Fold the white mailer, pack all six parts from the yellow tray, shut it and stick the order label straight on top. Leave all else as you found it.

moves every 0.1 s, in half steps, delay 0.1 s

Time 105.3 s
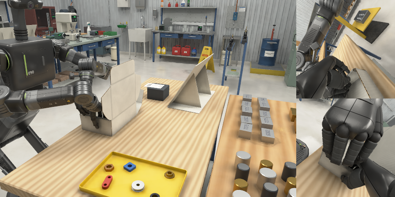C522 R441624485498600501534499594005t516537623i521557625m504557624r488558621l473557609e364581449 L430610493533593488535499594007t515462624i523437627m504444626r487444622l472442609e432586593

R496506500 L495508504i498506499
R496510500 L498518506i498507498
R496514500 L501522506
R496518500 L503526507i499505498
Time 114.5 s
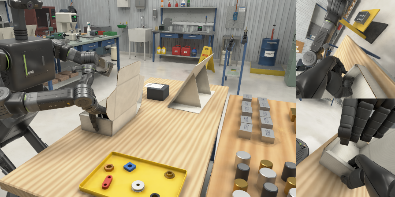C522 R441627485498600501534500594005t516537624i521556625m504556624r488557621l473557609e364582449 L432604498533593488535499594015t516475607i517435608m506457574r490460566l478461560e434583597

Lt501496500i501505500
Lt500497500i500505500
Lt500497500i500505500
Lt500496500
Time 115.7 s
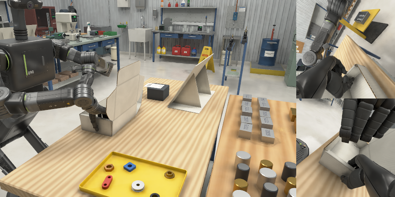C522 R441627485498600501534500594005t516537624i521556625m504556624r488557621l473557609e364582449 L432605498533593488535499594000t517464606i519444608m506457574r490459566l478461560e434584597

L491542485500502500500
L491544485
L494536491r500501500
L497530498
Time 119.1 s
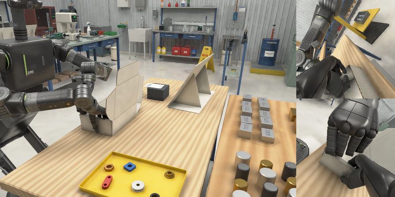C522 R441628485498600501534500594008t516535624i521557625m504557625r487557621l472557609e364583450 L431615496533594487536501593001t517463606i517438614m506456574r490460566l478461560e432590598

R500478500500502500500t500498500i500503500m500503500r500503500l500503500 L521452534503484502500
R502448504t500497500i500503500m500503500r500504500l500504500 L517456541501476506500i501504496
R506418509t500492500i500509500m500509500r500509500l501509500 L518468547500470507500i501506495
R509398515t500489500i500512500m500512501r500510500l500512500 L520476551501468510500
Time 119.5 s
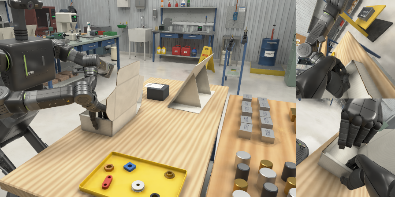C522 R442620485498600501535500594017t516531624i521562625m504563624r487563621l473562609e365579449 L434607503531595493522500598000t517463606i518440612m506456574r490460566l478461560e434586602

R510406521500506500500t500497500i500504500m500504501r500504500l500507500 L525480554501468510500i501504496
R508434524500520500500t499495500i500505500m500505500r500506500l500508500 L527482555501468510500
R503466525499530502500t500491500i500508500m500508500r500510500l500511500e492484490 L526486552502468508500
R501480524500538500500t500485500i500515500m500514500r500512500l500512500e485488486 L526486552502468508500
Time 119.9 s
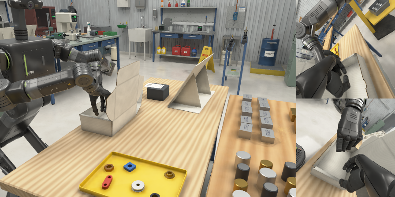C522 R444606489498600501545500589035t515522624i521572626m504572625r487573621l473575610e366574448 L439603513525597499500501600000t517463606i519443608m506457574r490460566l478461560e435586610

R498488525500540500500t500487500i500512500m500512500r500512500l500512500 L525486551502468508500
R497492527500540500500 L525486551501468510500
R498496529500540500500 L525490554501468510500
R502496530500540500500 L529494556499470509500
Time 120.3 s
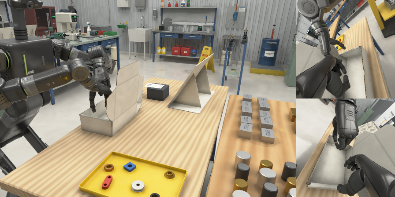C522 R445605495498600502568500574059t515509624i521584626m504584625r487585621l473587610e363572446 L444601523519598505478500598000t517463606i519443608m506457574r490460566l478461560e436585617

R502498530500540500500 L529498559496470510500
R501498532500540500500 L529502559496468510500
R501500532501542498500t500495500i500505500m500505500r500505500l500504499 L531506560496468510500
R504500531501540498500t500490500i500511500m500511500r500511500l500509497 L529506559496470510500
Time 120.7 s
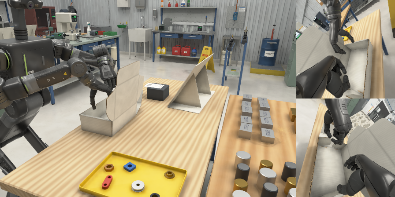C522 R446605502498600502585500552062t515508624i521585626m504585625r487586621l473588609e363572446 L450601534511599505458500591000t517463606i519443608m506457574r490460566l478461560e434586626

R505504529500540500500t500485500i499514500m500515500r500513500l499512495e515492510 L531506560496468510500
R506504528500540500500t500484499i500516499m500517500r500517500l499511495 L529506559496468510500
R505506527500542500500l500507496 L531508560496468510500
R503508528500540500500t500495499i500505499l500506497 L528508560495470508500
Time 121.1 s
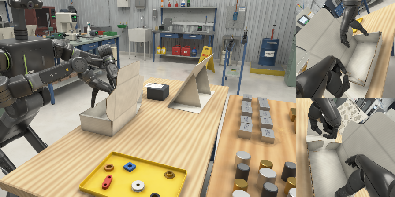C522 R449605507499600503595500531096t515491624i521603625m504603625r487603622l472600605e366571447 L455603544504600504442499581000t517463606i519443608m506457574r490460566l478461560e432587633

R506510528500540500500 L522504547496476507500
R509512527500540500500t500499500 L510500525
R506510520500534500500i500501500
hold
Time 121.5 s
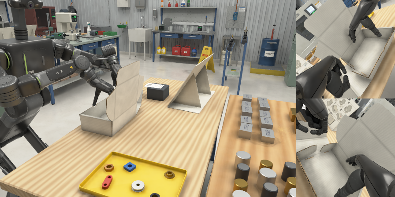C522 R452608513500600503600500501096t515488623i521605624m504606625r487607622l472604602e372572453 L459604551500600502431499573000t517463606i519443608m506457574r490460566l478461560e430588641

R499500502 L497498498500498500500
L497498498
hold
hold
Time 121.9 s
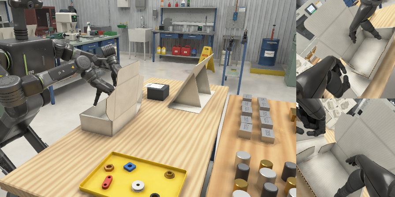C522 R452608514500600503600500499096t515488623i521604625m504606625r487607622l472604602e373572454 L459604551500600502431499572000t517463606i519443608m506457574r490460566l478461560e430588641

hold
hold
L497498498
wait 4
Lt500504505i499495507m500500505r500500501
Lt500514513i497480516m499496521r500501513l501502505
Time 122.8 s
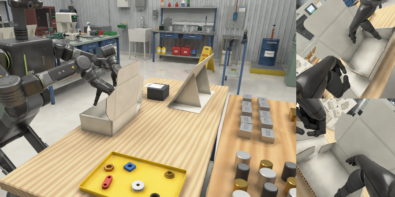C522 R452608514500600503600500499096t515488623i521604625m504606625r487607622l472604602e373572454 L459604551500600502431499572000t517464607i518442610m506457575r490460566l478461560e430588640

Lt501531518i498464517m498475543r498489539l501500525
Lt499540512i500462508m498452543r497454553l497476545
Lt498533503i502474499m499444527r496437539l492441538
Li505488498r499447514l492438515
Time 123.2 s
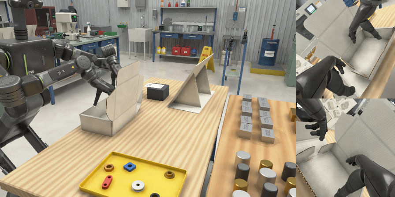C522 R452608514500600503600500499096t515488623i521604625m504606625r487607622l472604602e373572454 L459604551500600502431499572084t517504625i517398625m504412625r487421623l475437607e430588640

Lt499508498m500482500l496464498
Lm500494499r501490498l500488495
Lm500497500l501495497
hold
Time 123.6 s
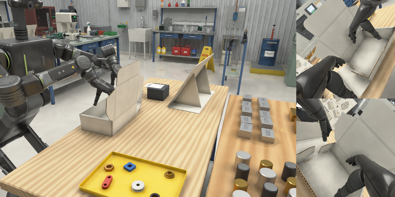C522 R452608514500600503600500499096t515488623i521604625m504606625r487607622l472604602e373572454 L459604551500600502431499572096t516512623i521395624m504394625r487394622l472400605e430588640

hold
Ll499496498
Ll499496498
hold
hold
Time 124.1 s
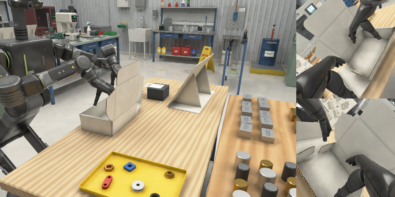C522 R452608514500600503600500499096t515488623i521604625m504606625r487607622l472604602e373572454 L459604551500600502431499572096t516512623i521395624m504394625r487393622l472396602e430588640

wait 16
Rm500499500
Ri498502499m500485500r500492501l500499501
Ri496501499m500453485r500462496l501481507
Ri495502499m501445465r502437471l505448499
Rm502460454r503447450l507438471
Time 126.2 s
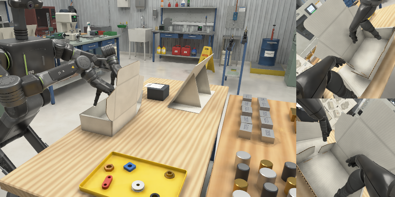C522 R452608514500600503600500499084t515488623i518603625m504571618r487580621l473591608e373572454 L459604551500600502431499572096t516512623i521395624m504394625r487393622l472396602e430588640

Ri498503499m502483465r502475452l504460452
Rr501496474l501489463
Rl499501482
Rr500500498l501500494
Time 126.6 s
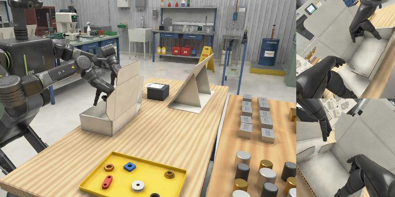C522 R452608514500600503600500499071t515488623i515606624m506543575r490540568l478539565e373572454 L459604551500600502431499572096t516512623i521395624m504394625r487393622l472396602e430588640

Rr500500498 Lt500495501i500503501m500501500r500501500l500501500
R496520495500496500500l501500499 Lt499490502i500509501m500505500r500505500l500503502
R495550490500490500500
R493576481500486500500 L496502500t500493500i500505500m500505500r500505500e502494504
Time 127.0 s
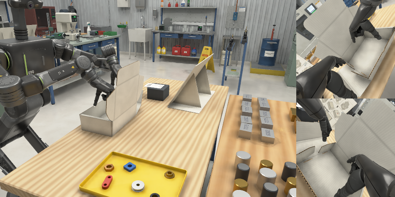C522 R452611513500600503600500501071t515488623i515606624m506543575r490540566l479539560e371574453 L459604551500600502431499572092t515506624i521401626m504397625r487396622l472397603e430588640

R492580479500484500500e472534485 L496506500t500496500i500505500m500505500r500505500l500503501e500496504
R493574481500484500500e475528487 L496506500t500497500i500505500m500505500r500505500l500503502
R494560487501486498500 L496504500t500495500i500505500m500505500r500505500
R494556494501490498500 L494506501i500505500m500505500r500505500l500499500
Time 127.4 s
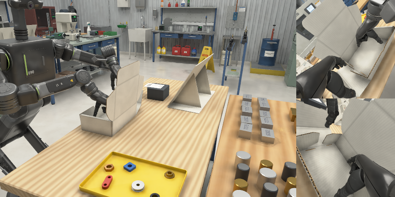C522 R451626510499600503599500512071t515488623i515606624m506543575r490540566l479539560e367580451 L459605551500600502431499572080t515500625i521408625m504403625r487403622l472401605e430588641

R498550496 L496508502500498500500t500496500i500505500m500505500r500505500l500501501
R497536501 L496508502t500496500i500505500m500505500r500505500l500502501
R496524500 L494510501t500496500i500505500m500505500r500505500l500503501
L497528501t500496500i500505500m500505500r500505500l501503501
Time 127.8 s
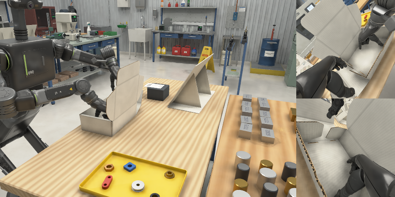C522 R451632509501600503599499515073t514486622i515605624m506543575r490540566l479539560e366583451 L458607551500600502430499572068t515494624i521414625m504409625r487409622l472402606e429589642

Rt501503501 L500550500t500496500i500505500m500505500r500505500
Rt502503501i501501500 L503560492t500496500i500505500m500505500r500505500l500504502
Rt502504502 L505550484t500496500i500505500m500505500r500505500l500508503
L504534467502500501500t500496500i500501500m500505500r500505500l500511502
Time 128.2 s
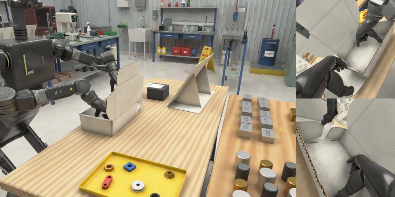C522 R451632509501600503599499515073t514486622i514605624m506543575r490540566l479539560e366583451 L458615550500600501430499572057t515490624i521419625m504415625r488415622l472406608e427593642

Ri502501500 L506514449t500496500i500499500m500505500r500505500l500507501
Rt503505502 L496502438t500497500m500505500r500505500l500504500
L485498438t500497500m500505500r500505500l500504500
Rt503506502 L470498446t500496500i500499500m500505500r500505500l500505500
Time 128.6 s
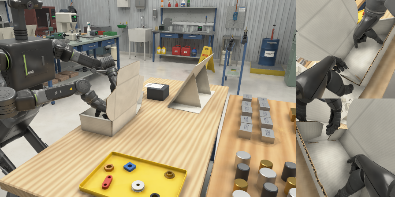C522 R451632509500600503599499515073t514486622i515605624m506543575r490540566l479539560e366583451 L458619543500600502430498572050t515486624i521420625m504421625r488421622l472416609e429595635

L461498454t501501500m500505500r500505500l500504500
L452498467m500505500r500505500l500504500
Rt503507502 L447498476m500505500r500505500l500505500
L464490489m500505500r500505500
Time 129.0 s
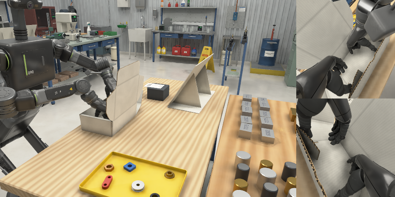C522 R451632509500600503599499515073t515486622i516605624m506543575r490540566l479539560e366583451 L451618533500600502430499572044t511483624i521419625m504428625r488428622l472422609e430597626

Rt503508503 L492478497m500505500r500505500l500505500
Rt504509503 L517452506m500505500r500505500l500505500
Rt504510503i498502499 L530426517m500505500r500505500l500506500
Rt505510503 L539416539496494502500m500505500r500505500l500509500e517454525
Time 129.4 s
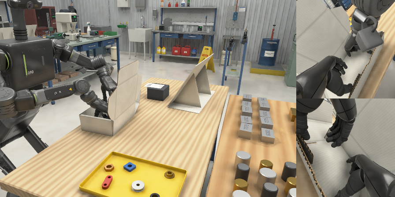C522 R450632509501600503599499515073t514485622i517605624m506543575r490540566l479539560e365583451 L450612533500600502430498572043t515485624i521419625m504435625r488434622l472429609e432593625

L546422562490488505500m500505500r500505500l500505500
Rt505510503i497502499 L554436584483484508500t500495500i500502500m500501500r500497500l501499500
L554450594481482512500t501486499i500507500m500502499
Rt505511504 L556464602481482512500t500495500i500503500m500501500r500501500l500503500
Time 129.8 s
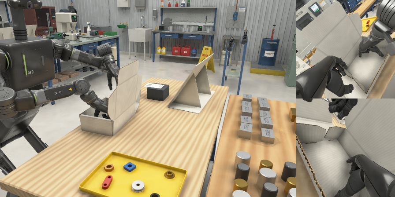C522 R450632509501600503599499516073t514486622i517605624m506543575r490540566l479539560e365583451 L457599543497600496426501567041t515485624i521419625m504439626r488438622l472434609e432588634

Rt506511504i497502499 L557476605479482510500t500494500i500507500
R499522497499504502500t506512504i497502499 L555494604476484511500t499492500i500510500
Ri497502499 L553516600472488515500t499489500i500512500
Rt507512504 L545548578473492516500t500495500i500511500m500499500
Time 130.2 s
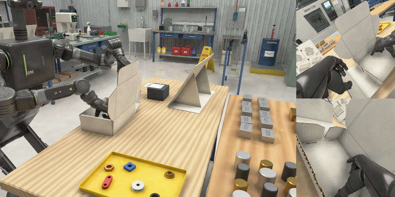C522 R450632510500600503599499516073t513487622i515606623m506543575r490540566l479539560e366583451 L468594565490597478418505557022t515472624i521431625m504440625r488439622l472437609e422588656

L533580549478494512500t500496500i500505500
L518596516486496508500t500497499i500502499m500501499
Rt508512504 L508598495491498504500t501487496i500505498m500504498
Ri498500500 L503570488494500501500t500499500i500501500m500501500
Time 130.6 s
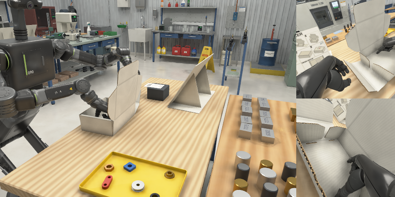C522 R450632510500600503599500516073t513487622i515607623m506543575r490540566l479539560e366583451 L474608574484592464415506553012t515466624i521438625m504440625r488439622l472437609e414594663

Rt508512504 L501534491t500496499i500503500m500501500
Rt509513504 Lt501493498i500505499m500501500
Lt500504501i500500501m500498500
Lm500498501
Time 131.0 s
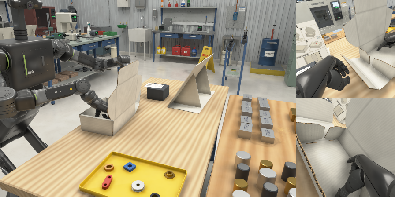C522 R450632510500600503599500516073t514487622i515607623m506543575r490540566l479539560e366583451 L474614573484591463415507553000t516458622i521443624m504442625r488439622l472437609e413596663

Ri499499500
Rt509513504
L503500495
Rt510514504 L506502494
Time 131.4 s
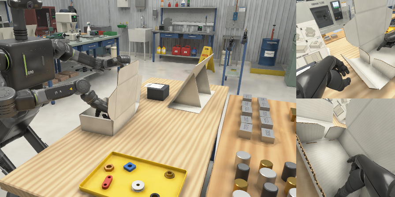C522 R450632509500600503599500516073t514487623i515607623m506543575r490540566l479539560e366583451 L474614573484591463415507553011t515466624i521440626m504440626r488439622l472437609e413596663

Ri499498501 L505502496
R499522497
hold
Ri499497500
